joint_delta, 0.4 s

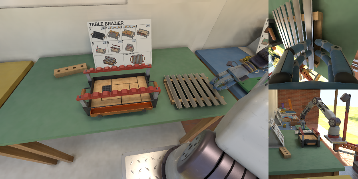R joints 55 47 89 23 76 26, 672 -355 34, 3 62 -79, -4 -79 -62, 9, tips 18 -13 147, 18 12 147, -18 12 147, -18 -13 147. Torso joints 355. Base. Camera 308 179 503, 65 -9 -76, -14 -99 0

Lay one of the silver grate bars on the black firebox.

R497501510503489497501t500499500i500500500m500500500r500500500 B500500500
